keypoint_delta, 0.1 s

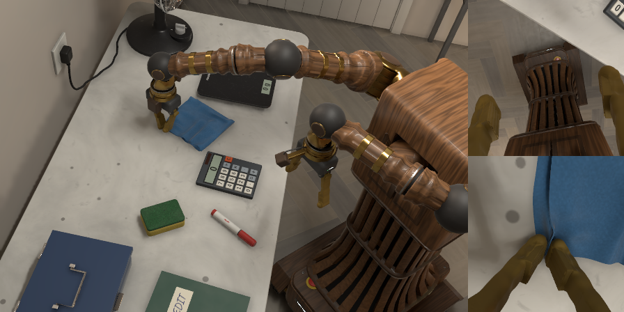R -74 1210 1095, 4 100 -3, 79 -5 -61, 2. L 267 1046 797, 0 100 0, -57 0 82, 100. Camera 1965, 7 77 64, 100 -10 0

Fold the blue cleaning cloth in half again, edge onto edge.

R501497500503501497496501503 L500500500
